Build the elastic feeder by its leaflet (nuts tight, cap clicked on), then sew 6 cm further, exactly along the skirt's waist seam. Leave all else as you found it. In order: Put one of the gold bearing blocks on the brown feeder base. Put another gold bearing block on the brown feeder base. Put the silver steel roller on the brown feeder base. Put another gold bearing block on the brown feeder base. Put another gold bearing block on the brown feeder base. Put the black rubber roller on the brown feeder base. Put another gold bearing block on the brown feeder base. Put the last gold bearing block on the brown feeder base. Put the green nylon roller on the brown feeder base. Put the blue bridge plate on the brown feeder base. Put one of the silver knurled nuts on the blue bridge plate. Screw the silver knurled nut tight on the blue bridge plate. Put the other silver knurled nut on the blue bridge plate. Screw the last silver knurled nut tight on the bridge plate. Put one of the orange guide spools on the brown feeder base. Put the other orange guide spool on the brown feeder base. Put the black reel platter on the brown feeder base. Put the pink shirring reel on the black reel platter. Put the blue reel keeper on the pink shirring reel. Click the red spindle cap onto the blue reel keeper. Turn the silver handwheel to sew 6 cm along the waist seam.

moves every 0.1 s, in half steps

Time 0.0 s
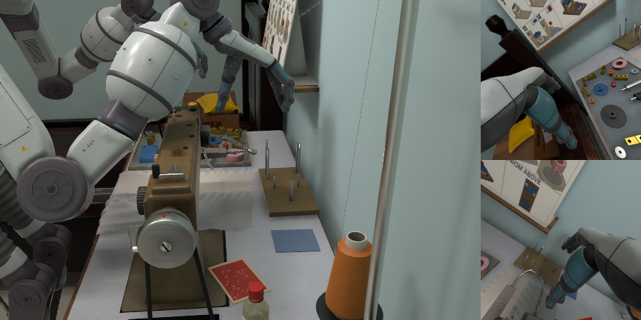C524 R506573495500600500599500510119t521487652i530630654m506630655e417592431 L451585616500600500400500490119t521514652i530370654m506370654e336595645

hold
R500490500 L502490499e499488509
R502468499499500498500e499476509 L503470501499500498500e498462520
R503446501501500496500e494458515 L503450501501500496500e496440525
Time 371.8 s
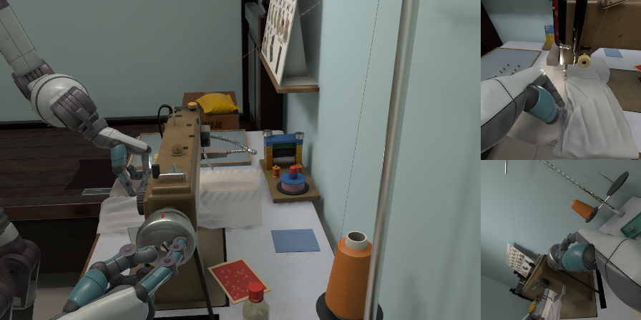C524 R459590382502494600600501498000t544596617i534633651m507550581e351589405 L434629500516587453412491453000t522454653i525433654m509446591e336588609

R445470531i500494502
R469488527i503488504
hold
Ri504481506
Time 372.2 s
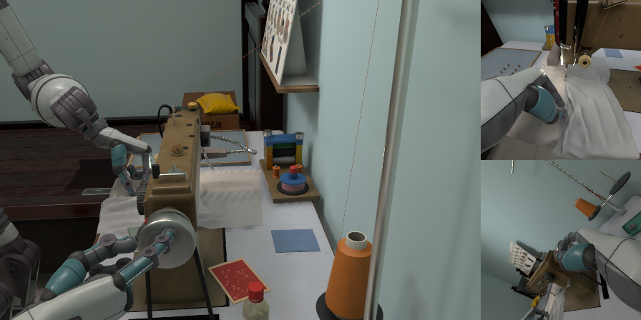C524 R453589382501494600600501499000t544596617i536641648m507550581e345591406 L434629500516587453412491453000t523454653i525433654m509446591e336588609

Ri502481506
R478502524i502480506
R448514521i503479507
R444540521i503478507
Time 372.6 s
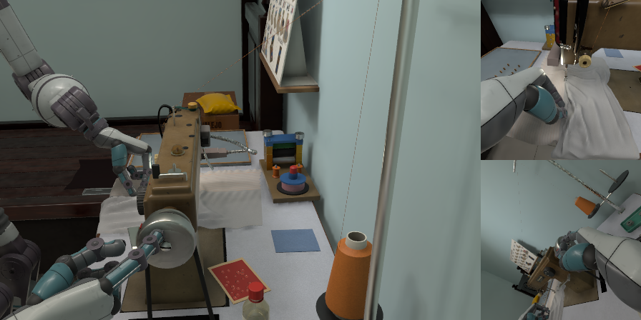C524 R447591382500494600600501500000t544596617i543643646m507550581e342592407 L434629500516587453412491453000t523455653i525433654m509446591e336588609

R465568522
R508574525i496477508
R547564529i494477508
R571530531i491478507
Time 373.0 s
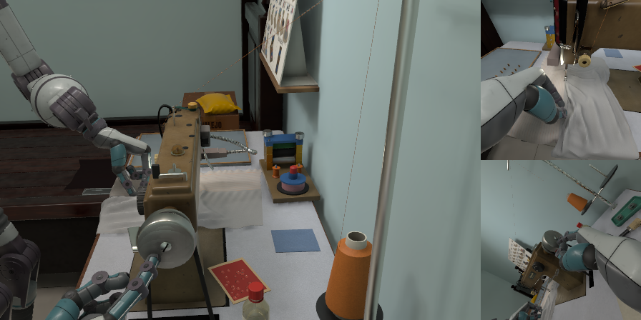C524 R451604382501492600600498499000t544596617i550632650m507550581e345591406 L434629500517587453412492453000t522454653i525432654m509446591e336588609

R578492533i489481506
R558454536i489486504
R528426539i491488503
R488420540i494495501
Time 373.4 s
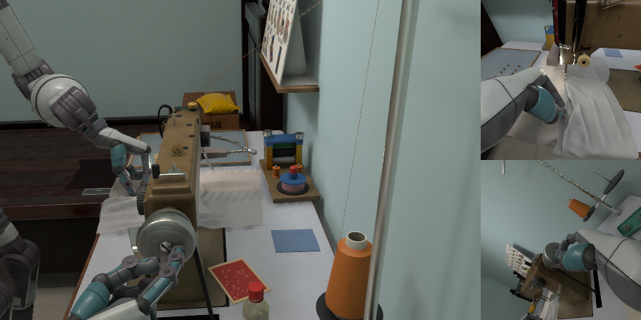C524 R460594381502492600600500498000t544596617i534626653m507550581e352589404 L434629500516587454412491453000t522454653i525432654m509446591e336588609

R451430535i499495501 L499506504
R428466530e461512509
R420508524i503487504
R436548523i503483506
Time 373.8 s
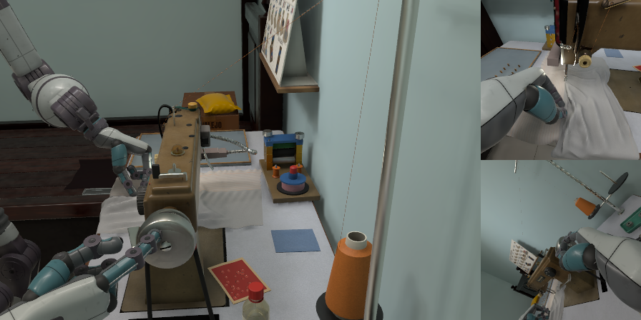C524 R447590382501494600600500499000t544596617i539643647m507550581e341592408 L434629500516587453412491453000t523454653i525433654m509446591e336588609

R468576523i500481507
R510580524i498479507
R551566525i494479507
R572530527i493478507 L501508504
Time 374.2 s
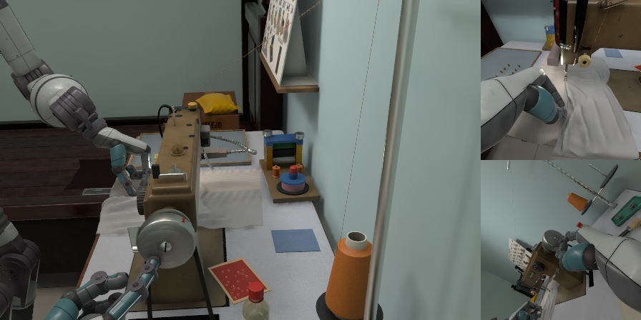C524 R451604382501492600600498499000t544596617i546634650m507550581e345591406 L434629500517587453412492453000t522454653i525432654m509446591e336588609

R580488531i490482506
R560450535 L501508502
R532424538i493489503
R491422537i498494501
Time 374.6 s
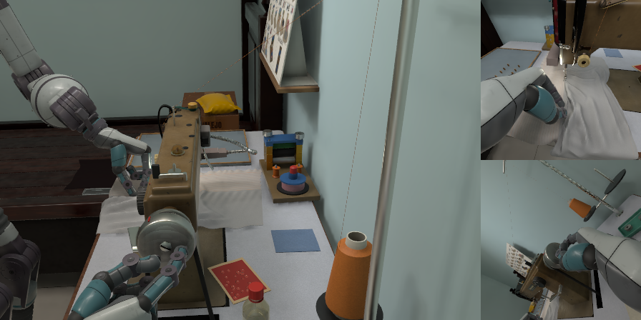C524 R460593381501493600600500499000t544596617i533630652m507550581e352589404 L434629500516587453412491453000t522454653i525432654m509446591e336588609

R452432533i500494501 L499506504
R427468528i502490503 L499506504
R419508523i503485505
R437548521i503481507
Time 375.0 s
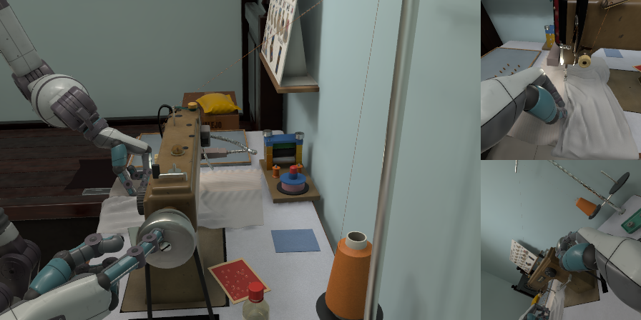C524 R447590382501494600600500499000t544596617i538644646m507550581e342592407 L434629500516587453412491453000t523454653i525432654m509446591e336588608

R469578521i502480507
R508580525i499479508
R547564527i495479508 L501506504
R571530529i491479507
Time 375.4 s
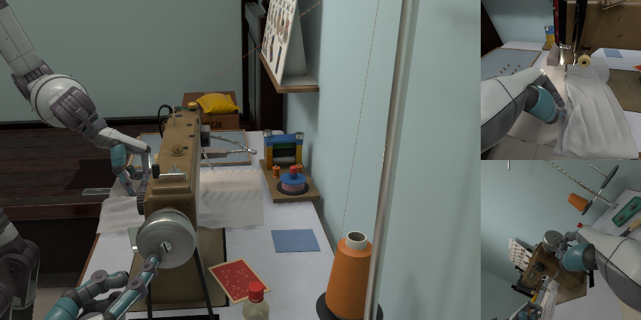C524 R451603382501492600600498499000t544596617i547634650m507550581e345591406 L434629500517587453412492453000t522454653i525432654m509446591e336588608

R581490534i490482505
R563452536i491486504
R531426536i494488503e527492498
R489422535i497492502e497502503
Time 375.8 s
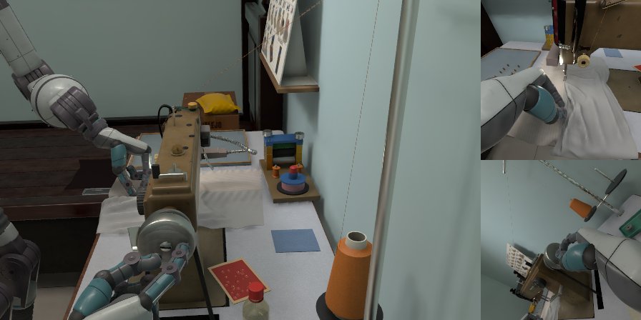C524 R461593382502493600600500498000t544596617i535630652m507550581e353589405 L434629500516587453412491453000t522454653i525432654m509446591e336588608

R451434531i500490503e470508504
R427468526i500490503e457512504
R419510523i501486504e449510498
R437548521i501483506e451502478 L500506506
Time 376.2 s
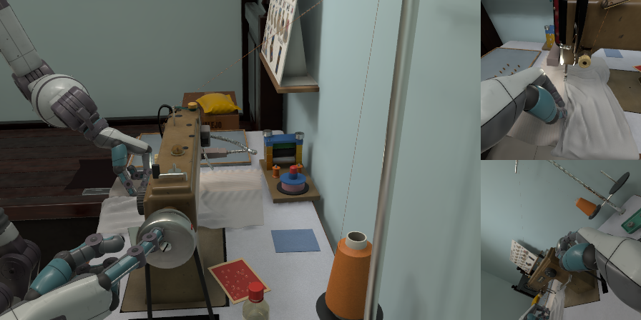C524 R447590382501494600600500499000t544596617i539644646m507550581e342592407 L435629500516587453412491453000t523454653i525432654m509446591e336588608

R469576521i501480507e480494473
R508582523i498479507
R549568526i495479507
R571532531i493479507
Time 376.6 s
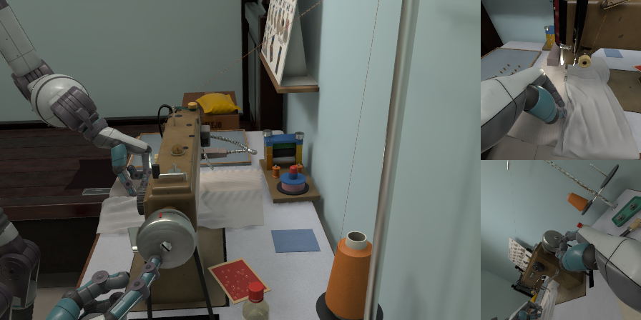C524 R451604382501492600600498499000t544596617i547634649m507550581e343591404 L434629500517587453412492453000t522454653i525432654m509446591e336588609

R577490536i492481506
R561452537i492485504 L501506502
R533424537i493488503
R491422537i495493502
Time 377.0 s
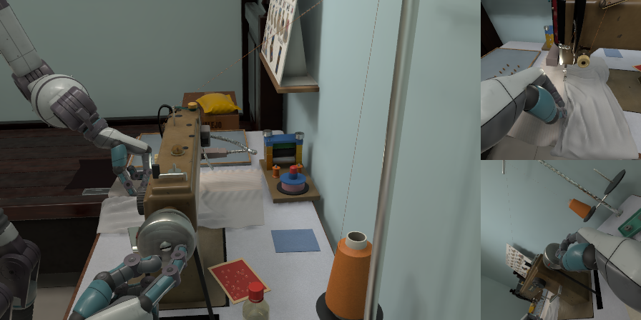C524 R461593381502493600600500498000t544596617i535628652m507550581e351588402 L435629500516587454412491453000t522454653i525432654m509446591e336588608

R450434533i499490502
R423472528i500492503
R416510526i503486505
R436548523i502482506 L497508505
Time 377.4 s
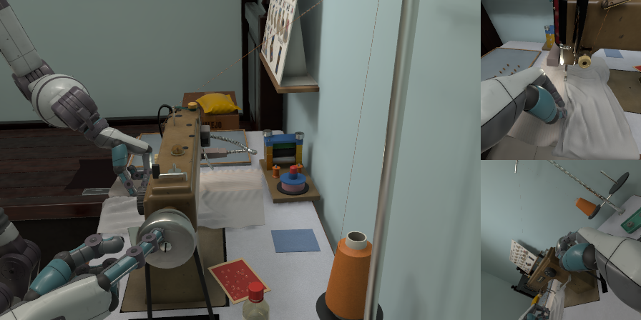C524 R447590382501494600600500499000t544596617i540645646m507550581e339592405 L435629500516587453412491453000t523454653i525432654m509446591e336588608

R467576521i500477508 L499508504
R509578522
R549566526i493477508 L501506504
R573530529i490479507
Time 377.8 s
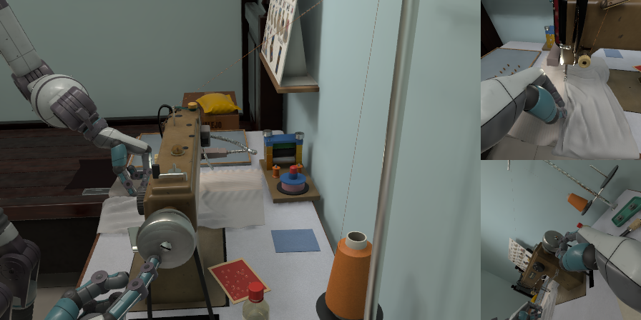C524 R451603381501492600600498499000t544596617i546634650m507550581e343591404 L435629500517587453412492453000t522454653i525432654m509446591e336588608

R578492533i490483505
R560454535i490486504
R529428537i493488503
R489428535i497490502 L501506504
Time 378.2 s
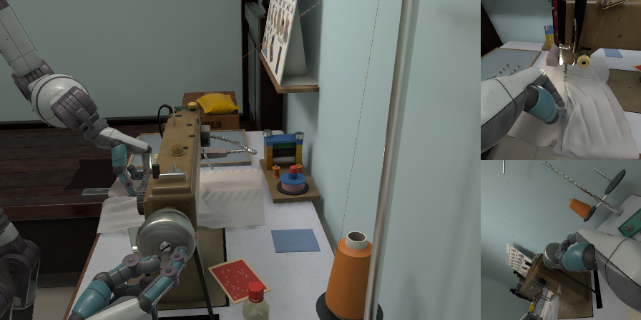C524 R460594381502493600600500498000t544596617i532629652m507550581e350588402 L435629500516587453412491453000t522454653i525432654m509446591e336588608

R452446533i502491502
R449470530i504489503
R471488527i504486504
R489496525i503484505
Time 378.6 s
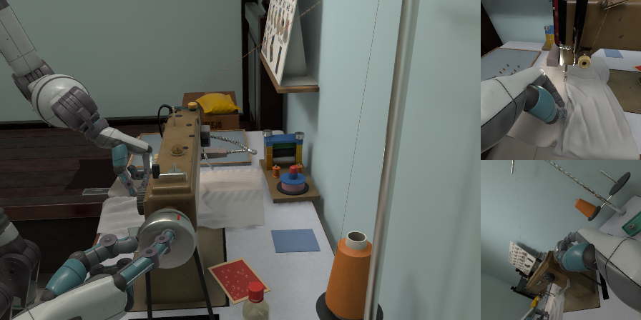C524 R453589382501494600600501499000t544596617i535641648m507550581e343591404 L435629500516587453412491453000t522454653i525432654m509446591e336588608

Ri504482506
Ri502481506
Ri503480506
Ri503479506
Ri503478507
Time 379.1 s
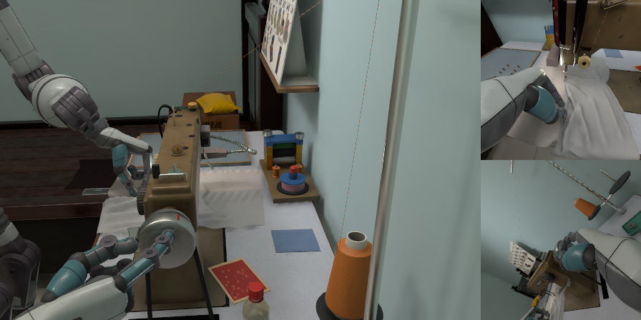C524 R453589382501494600600501500000t544596617i537640648m507550581e343591403 L435629500516587453412491453000t522454653i525432654m509446591e336588608

Ri504478507
Ri504477507
Ri504476507
Ri504476507
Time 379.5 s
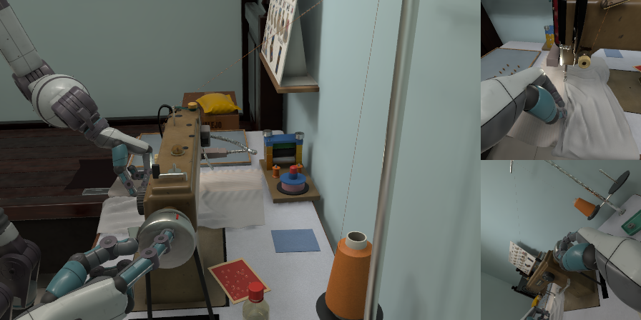C524 R453589382501493600600502499000t544596617i539639649m507550581e343591403 L435629500516587453412491453000t522454653i525432654m509446591e336588608

Ri504476506
Ri503476506
hold
Ri502477506
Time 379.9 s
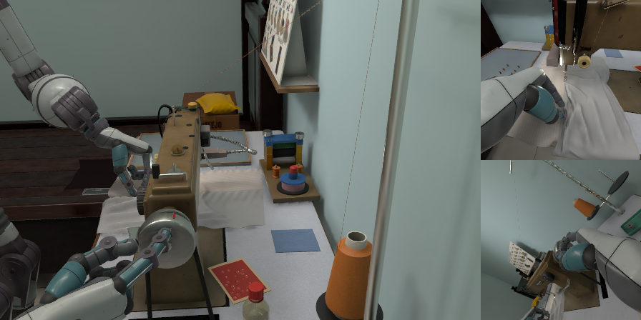C524 R453589382501493600600502499000t544596617i541636649m507550581e343591403 L435629500516587453412491453000t522454653i525432654m509446591e336588608

hold
R490496527
R464508525
R442524523 L499506504
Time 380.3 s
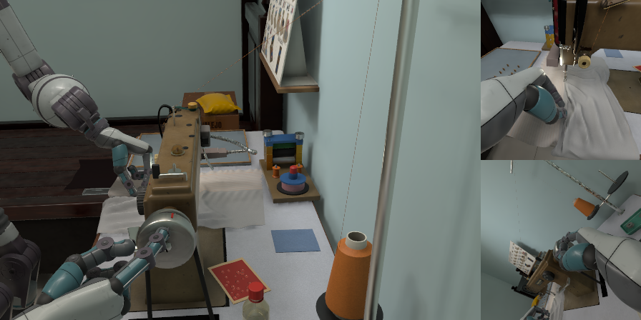C524 R451590382501493600600502499000t544596617i544637649m507550581e341591404 L435629500516587453412491453000t522454653i525432654m509446591e336588608

R453554522i498476506
R485572524
R530568528i492477506
R565548531i489479506 L503508503
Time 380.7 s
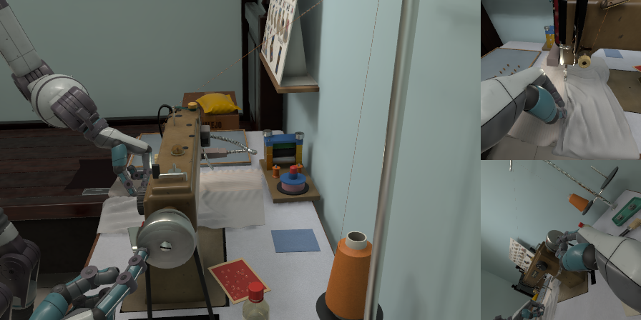C524 R448602381501492600600498499000t544596617i552629651m507550581e341591404 L435629500517587453412492453000t522454653i525432654m509446591e337588608

R579510535i488484504
R573470537i488486503
R547436539i490492502
R512420542i494496501 L502508506
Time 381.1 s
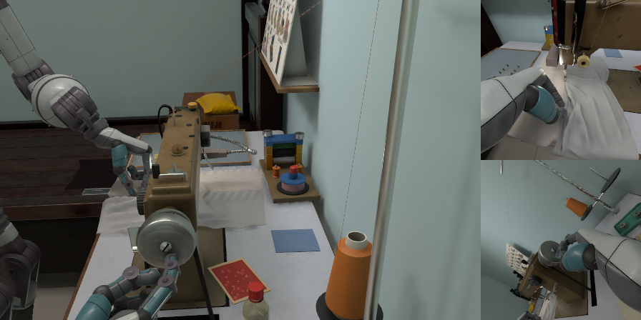C524 R461598380502492600600500498000t544596617i536616654m507550581e351588401 L435629499516587454412491453000t522454653i525432654m509446591e337588608

R469424540i498498501
R436446536i500497501
R422488530i503494502e457514510
R424530525i505492503e465510509
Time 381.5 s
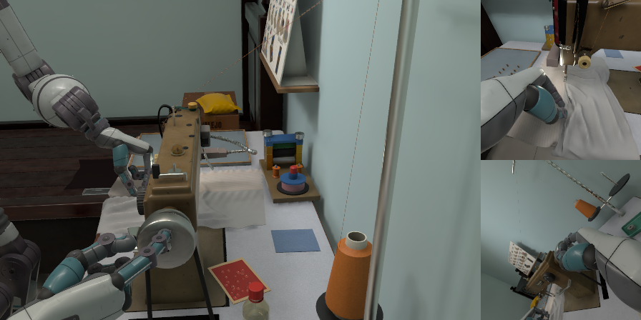C524 R451588382501494600600501499000t544596617i535639648m507550581e341591404 L435629500516587453412491453000t523454653i525433654m509446591e337588608

R451564523i503487505
R486580521i500484506 L501508504
R529572524
R563548525i494483507
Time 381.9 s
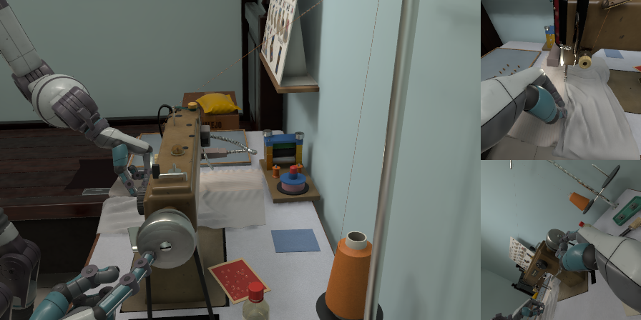C524 R447602382500493600600498500000t544596617i547639648m507550581e342591404 L435629500517587453412492453000t523454653i525432654m509446591e337588608

R579506529i491483506
R573468531
R544434532i493489503
R509418533i495491502
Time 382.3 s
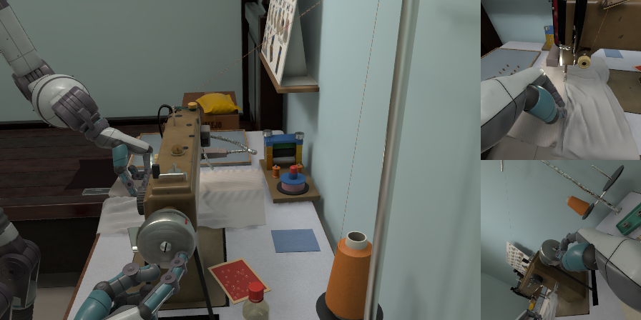C524 R460597382501492600600499499000t544596617i537631651m507550581e351588402 L435629500516587453412491453000t522454653i525433654m509446591e337588608

R468424530i499492502
R435446526i503492503
R421488522i505488504 L499508504
R426530518i505483506
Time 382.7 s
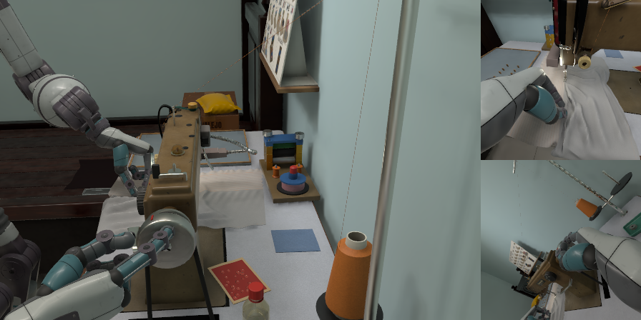C524 R450587382500494600600501500000t544596617i537644646m507550581e341591404 L436629500516587453412491453000t523454653i525433654m509446591e337588608

R454564520i502482507
R489582523i499481507
R529574524i495481507
R561550526i491480507
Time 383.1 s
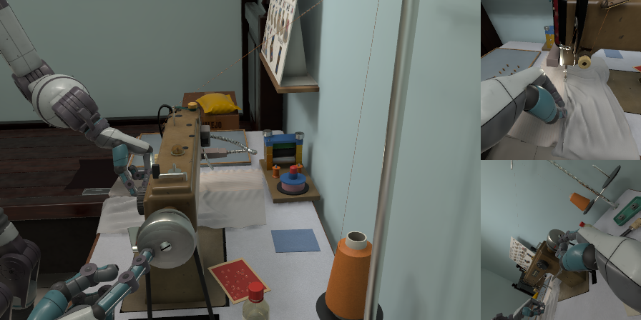C524 R447601382500492600600498500000t544596617i548639648m507550581e341591405 L435629500517587453412492453000t523454653i525432654m509446591e337588608

R577508529i489481507
R574468532i489484505 L501508504
R547436535i491489503
R512424536i495493502
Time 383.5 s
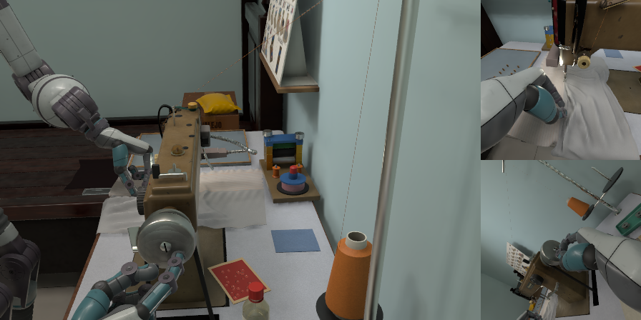C524 R460597381501492600600499498000t544596617i536627652m507550581e351588402 L435629500516587453412492453000t522454653i525432654m509446591e337588608

R468430536
R436452530i502492503
R422490526i504487504
R425528521i504483506e465510508
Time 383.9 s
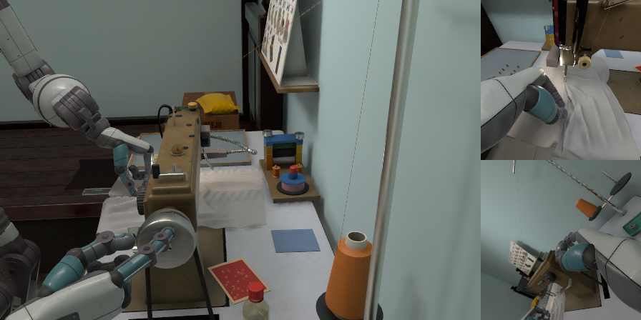C524 R451588383501494600600501499000t544596617i537645646m507550581e341591404 L436629500516587453412491453000t523455653i525433654m509446591e337588608

R450562521
R489580523i499479508
R532574525i495479508 L501508504
R564550529i494478508
